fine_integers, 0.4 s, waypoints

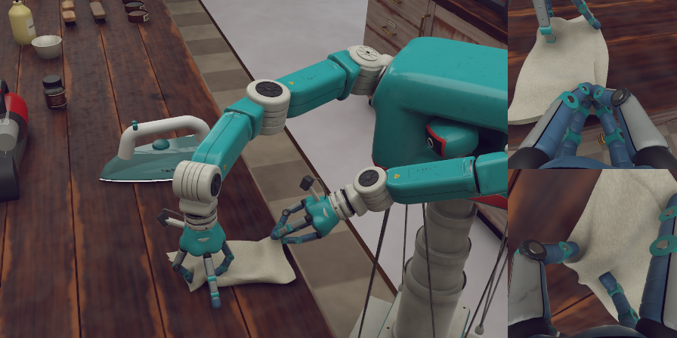R 647 -351 11, 5 6 -100, -71 71 1, 36, tips 0 -28 120, 90 0 114, 0 21 118, -92 0 112. L 498 -268 37, 48 -73 -49, -40 -67 62, 0, tips 0 5 124, 7 0 127, 0 -6 126, -6 0 125. Camera 1320 116 819, -73 -39 -57, -48 88 0
64671,-35098,1077,-11747,28424,585,3550,0,-2827,12036,9023,0,11365,0,2064,11791,-9231,0,11185,49770,-26840,3668,21757,-2248,8103,0,0,524,12370,696,0,12665,0,-646,12642,-571,0,12515

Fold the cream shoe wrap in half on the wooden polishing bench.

64832,-35261,998,-11740,28434,594,2347,0,-2170,12091,8488,0,11740,0,1603,11973,-8400,0,11770,49773,-26828,3675,21760,-2274,8098,0,0,-773,11651,-1562,0,11246,0,1586,11231,1476,0,11199
